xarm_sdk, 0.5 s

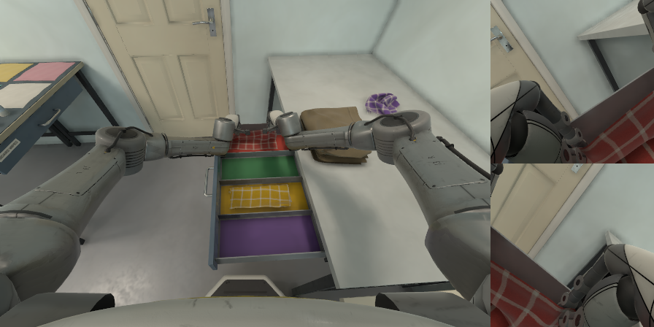R 833 -129 765, 29 2 -96, 95 14 29, 0, tips 17 43 134, 27 54 136, 6 54 137, -12 51 131. L 822 35 755, 29 -12 -95, -96 3 -30, 0, tips 17 -42 135, 25 -54 136, 6 -53 136, -11 -51 132. Base. Head 0 52. Camera 133 -1 1376, 62 0 -79, 0 -100 0
right.set_servo_cartesian([832.8, -129.1, 764.7, 163.0, 1.2, 98.1])
right.set_gripper_position(0)
right.move_thumb(17.3, 43.2, 134.4)
right.move_index(27.1, 54.2, 135.7)
right.move_middle(5.7, 53.6, 136.7)
right.move_ring(-11.7, 51.0, 130.9)
left.set_servo_cartesian([822.1, 35.5, 754.9, -162.7, -6.2, -93.5])
left.set_gripper_position(0)
left.move_thumb(16.9, -41.5, 135.4)
left.move_index(25.3, -54.1, 135.7)
left.move_middle(6.2, -53.0, 135.8)
left.move_ring(-11.2, -51.3, 131.5)
base.move(0.0, 0.0, 0.0)
head.move(-0.1, 51.6)

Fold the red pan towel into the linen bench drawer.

right.set_servo_cartesian([820.8, -129.0, 761.9, 163.9, 1.3, 98.6])
right.move_thumb(19.5, 64.8, 125.5)
right.move_index(21.9, 40.7, 129.9)
right.move_middle(5.7, 44.3, 132.2)
right.move_ring(-11.7, 51.9, 130.9)
left.set_servo_cartesian([810.7, 35.0, 754.1, -163.6, -6.3, -93.8])
left.move_thumb(19.7, -64.0, 126.8)
left.move_index(22.5, -41.9, 131.0)
left.move_middle(5.8, -46.1, 132.2)
left.move_ring(-11.2, -51.5, 131.5)
